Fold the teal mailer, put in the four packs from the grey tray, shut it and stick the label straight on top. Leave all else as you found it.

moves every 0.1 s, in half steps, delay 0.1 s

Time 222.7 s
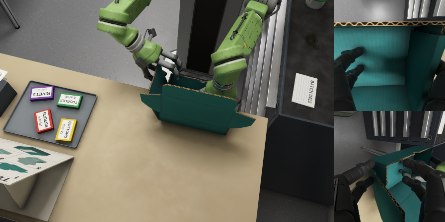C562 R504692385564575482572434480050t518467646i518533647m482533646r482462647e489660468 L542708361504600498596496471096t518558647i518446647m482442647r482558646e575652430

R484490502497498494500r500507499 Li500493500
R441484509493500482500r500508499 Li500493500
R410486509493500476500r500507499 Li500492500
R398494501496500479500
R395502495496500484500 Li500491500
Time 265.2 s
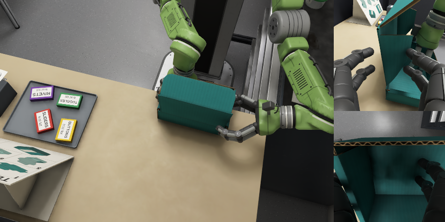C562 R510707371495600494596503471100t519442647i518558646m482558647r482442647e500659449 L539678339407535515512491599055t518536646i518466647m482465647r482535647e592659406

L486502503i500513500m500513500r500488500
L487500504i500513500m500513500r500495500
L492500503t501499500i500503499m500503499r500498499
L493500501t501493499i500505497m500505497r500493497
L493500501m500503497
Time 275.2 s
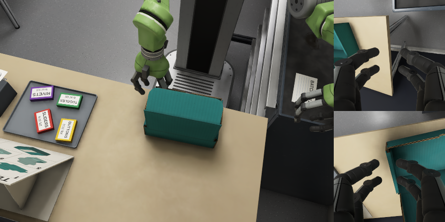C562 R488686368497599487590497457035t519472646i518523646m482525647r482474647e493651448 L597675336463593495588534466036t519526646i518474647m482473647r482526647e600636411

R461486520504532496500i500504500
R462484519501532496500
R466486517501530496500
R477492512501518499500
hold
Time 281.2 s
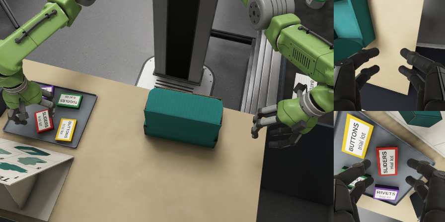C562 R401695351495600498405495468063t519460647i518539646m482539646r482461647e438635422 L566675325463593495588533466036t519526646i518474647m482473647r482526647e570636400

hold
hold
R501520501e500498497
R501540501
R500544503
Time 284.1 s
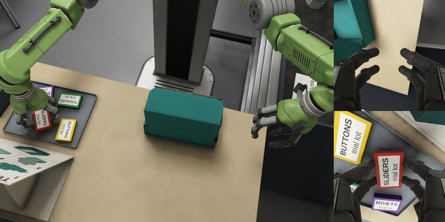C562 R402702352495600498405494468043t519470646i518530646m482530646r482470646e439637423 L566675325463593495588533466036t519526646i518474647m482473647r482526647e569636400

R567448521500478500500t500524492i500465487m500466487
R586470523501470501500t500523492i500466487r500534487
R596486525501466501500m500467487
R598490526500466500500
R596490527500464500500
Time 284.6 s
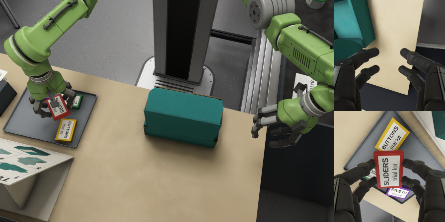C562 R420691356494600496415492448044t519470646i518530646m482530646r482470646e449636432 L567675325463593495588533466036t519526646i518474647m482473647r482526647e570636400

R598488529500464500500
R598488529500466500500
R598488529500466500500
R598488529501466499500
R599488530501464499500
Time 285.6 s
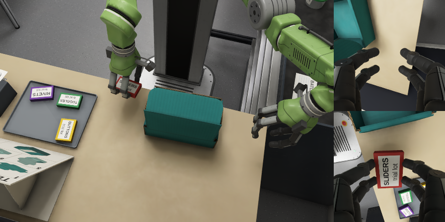C562 R473684371496599490463489408044t519470646i518530646m482530646r482470646e465641451 L567675325463593495588533466036t519526646i518474647m482473647r482526647e569636400

R600494498501482499500
R597498484501490499500
R597500475
R594502469499498499500
R590504465
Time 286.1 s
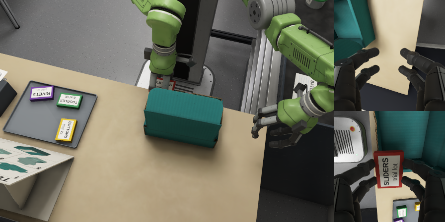C562 R500683369497599490477490403044t519470646i518530646m482530646r482470646e473639444 L567675325463593495588533466036t519526646i518474647m482473647r482526647e569636400

R579506460
R563506450
R552508444
R546508442
R534506454
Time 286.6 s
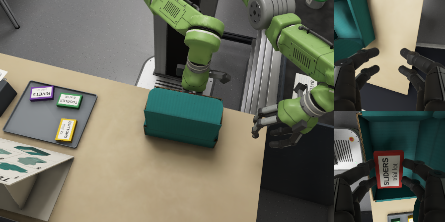C562 R521686354497599490478490403044t519470646i518530646m482530646r482470646e487633426 L567675325463593495588533466036t519526646i518474647m482473647r482526647e569636400

R515502479
hold
R499496504499500499500i500467488m500468488r500533488
hold
Re503542494
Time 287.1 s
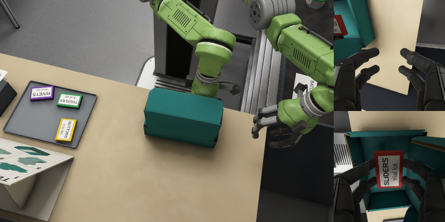C562 R525686350497599490478489403044t519470646i518530646m482530646r482470646e489632423 L567675325463593495588533466036t519526646i518474647m482473647r482526647e569636400

hold
hold
R494536500
R490572499
R490584499
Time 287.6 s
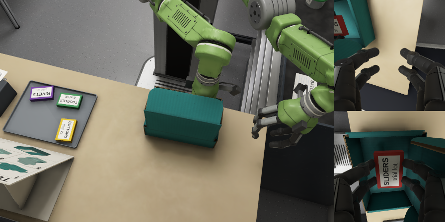C562 R524689349497599490478489403044t519470646i518530646m482530646r482470646e489634423 L567675325463593495588534466036t519526646i518474647m482473647r482526647e569636400

R494572494
R497556497
R499536501
R499518504
hold
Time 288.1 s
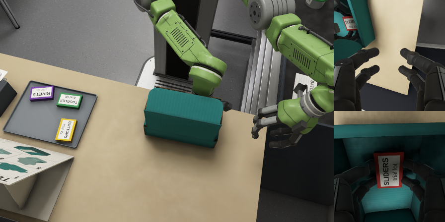C562 R523707348497599490477490403044t519470646i518530646m482530646r482470646e488640423 L567675325463593495588533466036t519526646i518474647m482473647r482526647e569636400

hold
hold
Rt500517495i500474492m500474492r500526492
Rt500506499i500491498m500491498r500509498
Rt500499500i500501500m500501500r500499500
Rt500499500i500501500m500501500r500499500
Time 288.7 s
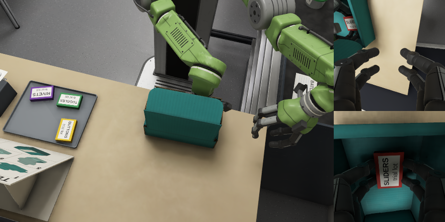C562 R523707348498599490478489403045t519470646i518530646m482530646r482470646e488641423 L567675325463593495588533466036t519526646i518474647m482473647r482526647e569636400

Rt500498500i500501500m500501500r500499500
Rt500498500i500501500m500501500r500498500
Rt500496500i500502500m500502500r500496500
Ri500502500m500502500
Rt500496500r500496501
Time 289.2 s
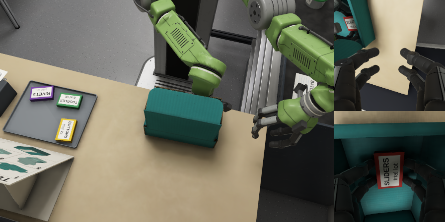C562 R523707348497599490478489403050t519467646i518534646m482534646r482468646e488641423 L567675325463593495588533466036t519526646i518474647m482473647r482526647e569636400

Rr500496501
R499496504r500496501
R499464504
R499428504t500501500
R494412509m500501500r500500499
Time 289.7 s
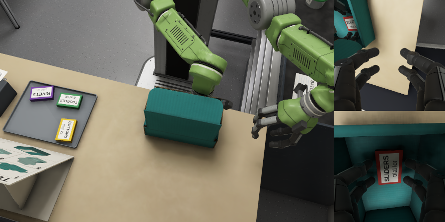C562 R523702348497599489478489403055t519464646i518535646m482535646r482463647e488640423 L567675325463593495588534466036t519526646i518474647m482473647r482526647e569636400

R486414520t500501501i500501500r500501500
R467436548
R448460573
R431478576
R420484564t499499500
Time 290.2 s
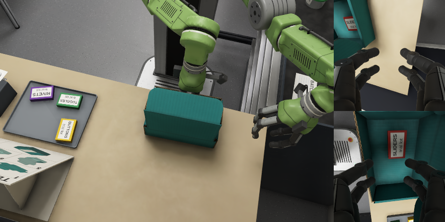C562 R515686359498599488478488403055t519465647i518536646m482535646r482464647e483636433 L567675325463593495588534466036t519526646i518474647m482473647r482526647e569636400

R410490549
R404496538
R400498531501496501500
R398498526501488501500
R407500512503478503500
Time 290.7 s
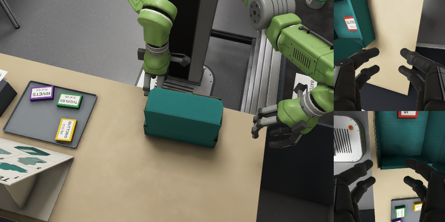C562 R490684370499599488480488403056t518464647i518536646m482535646r482464647e470639448 L567675325463593495588534466036t519526646i518474647m482473647r482526647e570636400

R418502498503468503500
R432502486503464503500
R445502482501464501500
R449504481501464501500
R450506482501462501500
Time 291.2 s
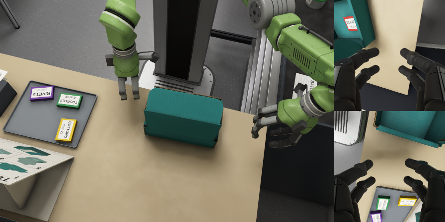C562 R472684368501600490511490401056t518464647i518536646m482535646r482464647e465642449 L567675325463593495588533466036t519526646i518474647m482473647r482526647e570636400

R450504482500462503500
R452502481500464503500
R452504481501464501500
R450506482500464500500
R450504482499464501500
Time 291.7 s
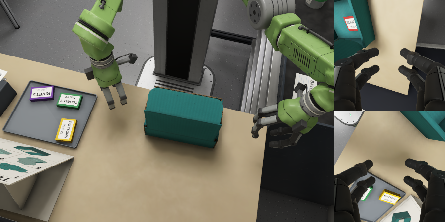C562 R458686362503600493545492411056t518464647i518536646m482535646r482464647e461643442 L567675325463593495588533466036t519526646i518474647m482473647r482526647e569636400

R449502481499462501500
R450502479501462501500
R450504479501464501500
R452504481499464501500
R455502481499464501500
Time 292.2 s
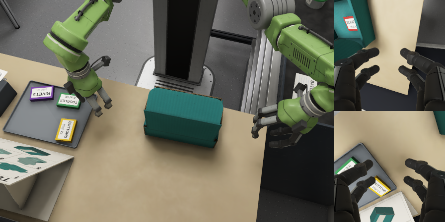C562 R445687356505600495573493432056t518464647i518536646m482535646r482464647e456644433 L567675325463593495588533466036t519526646i518474647m482473647r482526647e569636400

R452500481500464503500
R449500481500464503500
R450502482500464500500
R450504482500462500500
R449504484499462501500
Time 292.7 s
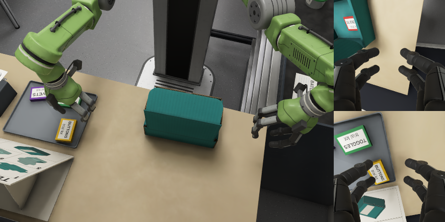C562 R431688350506600498592493461056t518464647i518536646m482535646r482464647e450643425 L567675325463593495588533466036t519526646i518474647m482473647r482526647e569636400

R450508482500464503500
R460528486500472503500
R472544492499478501500
R486532497
R496510501
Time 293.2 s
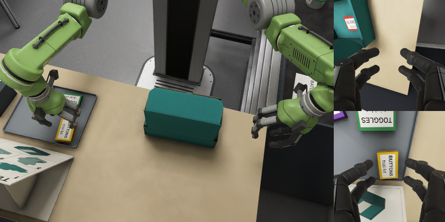C562 R421695346506600500599494488056t518464647i518536646m482535646r482464647e444643418 L566675325463593495588533466036t519526646i518474647m482473647r482526647e569636400

R500500503499500501500
hold
R500502503t500497500i500503500m500503500r500497500
R499522501
R496540499
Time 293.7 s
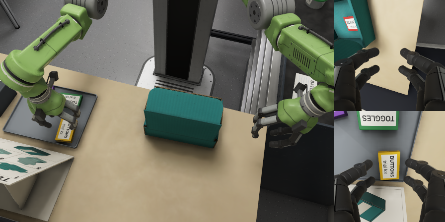C562 R420697346505600500599494488058t518462647i518537646m482537646r482463647e443644418 L567675325463593495588533466036t519526646i518474647m482473647r482526647e570636400

R496540499
R499532501e500502500
R500526503
R501520501
R501512501
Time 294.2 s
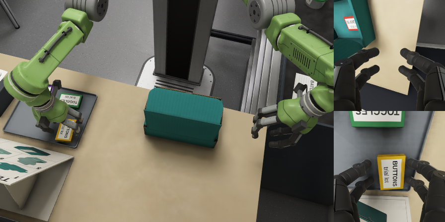C562 R420707346506600500599494488061t518461647i518538646m482538646r482462647e443646418 L566675325463593495588534466036t519526646i518474647m482473647r482526647e569636400

hold
hold
Rt500503500i500497500m500497500r500503500
Rt500509500i500492500m500492500r500508500
Rt500502500i500498500m500498500r500502500
Rt500508498i500487498m500487498r500514498
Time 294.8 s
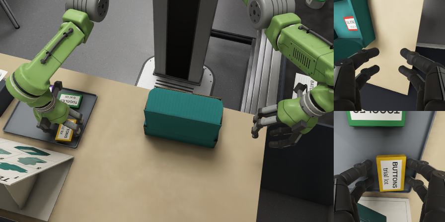C562 R420707345505600499599495488055t518465647i518535646m482535646r482463646e443647418 L567675325463593495588533466036t519526646i518474647m482473647r482526647e569636400

Rt500519494i500473492m500473492r500529492
Rt500529490i500460484m500460484r500541484
R500492503t500529490i500461483m500460483r500541483
R503464503
R510434504500504500500t501527490i500462484m500462484r500539484
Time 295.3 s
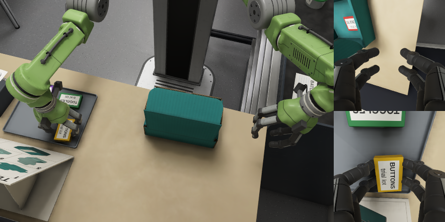C562 R420707345505600500599495488043t518470646i518529645m482529645r482470646e444647418 L567675325463593495588533466036t519526646i518474647m482473647r482526647e569636400

R526430511500514500500t501526491i500463485m500463485r500538485
R537444519499526499500t500525491i500464485r500537485
R544466524500534497500
R547482524500536497500i500465486m500465486r500536486
R548488522500536497500
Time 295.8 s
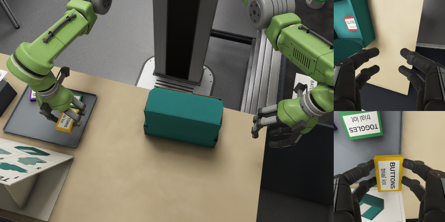C562 R427693349505600497596494471042t518470646i518529645m482529645r482470646e447643423 L567675325463593495588533466036t519526646i518474647m482473647r482526647e569636400

R548490522500536497500
R548490522501538499500e523506525
R548490522500538500500
R548490522499536499500
R548492522500536497500
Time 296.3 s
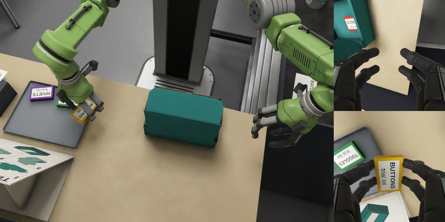C562 R441690354504600495580493440043t518470646i518529645m482529645r482470646e454645431 L567675325463593495588533466036t519526646i518474647m482473647r482526647e569636400

R545492522500536497500
R544490524499536499500
R548490525499536499500t500524492r500535486
R548492525500536497500
R548490525500536497500
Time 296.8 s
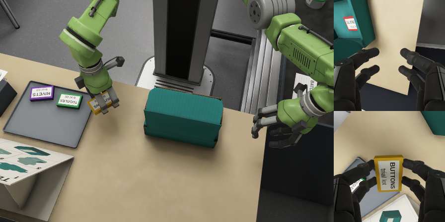C562 R454688360503600492554491417043t518470646i518529645m482529645r482470646e460644439 L567675325463593495588533466036t519526646i518474647m482473647r482526647e569636400

R548490525500536497500
R547490524499536499500
R547490524500536500500
R545490525501536499500
R545492525500536497500
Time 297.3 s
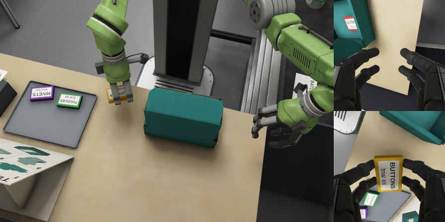C562 R467685366501600490523490403043t518470646i518529645m482529645r482470646e464642446 L567675325463593495588534466036t519526646i518474647m482473647r482526647e569636400

R547492524499536499500
R553492521499536499500
R565492516499536499500
R578494509499532499500
R590500494500522497500
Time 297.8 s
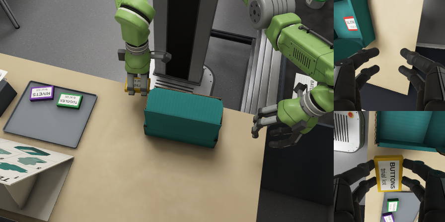C562 R482683371498599489488489401043t518470646i518529645m482529645r482470646e467640451 L567675325463593495588533466036t519526646i518474647m482473647r482526647e569636400

R593504477500512497500
R580506458
R562510443
R538512433
R518512433
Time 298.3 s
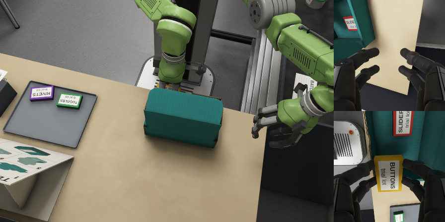C562 R505685362497599490477490403043t518470646i518529645m482529645r482470646e476637438 L567675325463593495588533466036t519526646i518474647m482473647r482526647e569636400

R505508458
hold
hold
hold
hold
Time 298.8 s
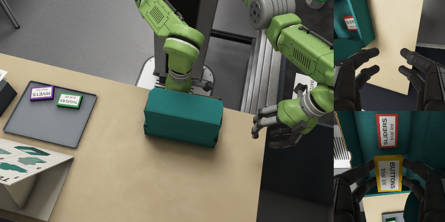C562 R507687353498599490477489403043t518470646i518529645m482529645r482470646e479636430 L567675325463593495588533466036t519526646i518474647m482473647r482526647e569636400

R497498500
R496500499
R496500499
hold
hold
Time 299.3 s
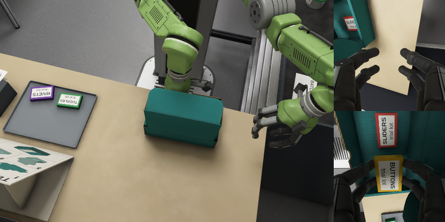C562 R507687352498599489477489403043t518470646i518529645m482529645r482470646e479636430 L567675325463593495588534466036t519526646i518474647m482473647r482526647e569636400

hold
R497532500
R496566499
R494576500
R497570500
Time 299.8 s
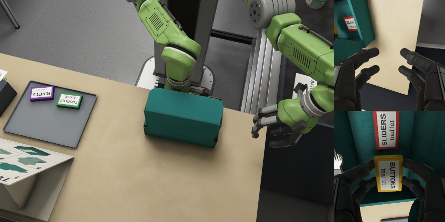C562 R506697352498599490477489403043t518470646i518529645m482529645r482470646e479639430 L567675325463593495588533466036t519526646i518474647m482473647r482526647e569636400

R499554501
R499534504
R499516504
hold
hold
